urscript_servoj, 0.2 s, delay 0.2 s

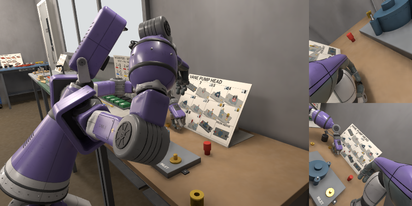R joints 143 86 -54 123 -66 100 -159, 332 -300 322, 0 0 -100, 91 42 0, 52, tips 15 13 124, 23 80 125, 6 81 125, -10 40 66. L joints 114 34 -91 78 116 -58 -55, 560 51 5, 0 -3 -100, -1 100 -3, 3, tips 18 -33 106, 18 -59 108, 6 -43 69, -10 -40 62. Torso joints 356. Base. Camera -54 -909 517, 43 85 -30, 88 -47 -7
servoj([2.4979, 1.5018, -0.9371, 2.1395, -1.1515, 1.7527, -2.7743]) # right
rq_move(116) # right
set_thumb([0.015, 0.013, 0.124]) # right
set_index([0.023, 0.080, 0.125]) # right
set_middle([0.006, 0.081, 0.125]) # right
set_ring([-0.010, 0.040, 0.066]) # right
servoj([1.9874, 0.5898, -1.5847, 1.3688, 2.0182, -1.0184, -0.9591]) # left
rq_move(247) # left
set_thumb([0.018, -0.033, 0.106]) # left
set_index([0.018, -0.059, 0.108]) # left
set_middle([0.006, -0.043, 0.069]) # left
set_ring([-0.010, -0.040, 0.062]) # left
set_torso([0.356])
set_base([0.000, 0.000, 0.0000])

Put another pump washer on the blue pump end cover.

servoj([2.4972, 1.5034, -0.9376, 2.1402, -1.1514, 1.7517, -2.7755]) # right
rq_move(115) # right
set_thumb([0.015, 0.012, 0.124]) # right
set_ring([-0.010, 0.041, 0.065]) # right
servoj([2.0666, 0.6058, -1.5586, 1.4231, 2.0310, -1.0755, -0.8788]) # left
rq_move(255) # left
set_thumb([0.017, -0.036, 0.105]) # left
set_index([0.019, -0.055, 0.106]) # left
set_middle([0.006, -0.044, 0.066]) # left
set_ring([-0.010, -0.041, 0.059]) # left
